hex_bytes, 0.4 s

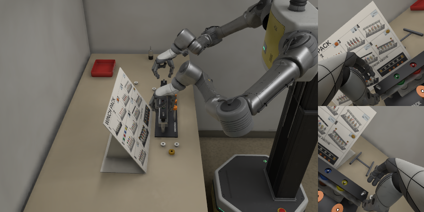R 23 844 1419, 0 100 0, -100 0 0, 44, tips 14 20 134, 25 81 135, 7 81 135, -11 43 71. L 17 842 1123, 1 100 1, 100 0 -5, 43, tips 14 -21 134, 26 -80 135, 6 -81 136, -11 -43 71. Base. Camera 988, 0 59 81, 100 0 0

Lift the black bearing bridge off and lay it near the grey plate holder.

8377FD7FB7E780884793680080080080080080080080080080080080083E7EE7F58127F97BB94B800800800800800800800800800800800800800800800
